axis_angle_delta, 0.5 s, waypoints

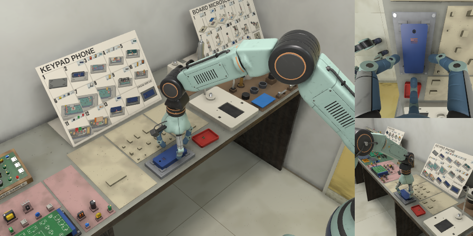R 561 12 48, 0 0 -100, 65 -76 0, 68, tips 0 -42 146, 37 22 146, -36 21 146. Camera 159 778 866, 36 -69 -63, -89 -46 0

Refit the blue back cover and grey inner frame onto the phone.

position: 0.5 1.1 0.3; rotation: 0.99 -0.12 0.00 0.7; gripper: 5.3; thumb: 0.0 0.9 0.0; index: -0.7 -0.4 0.0; middle: 0.7 -0.4 0.0
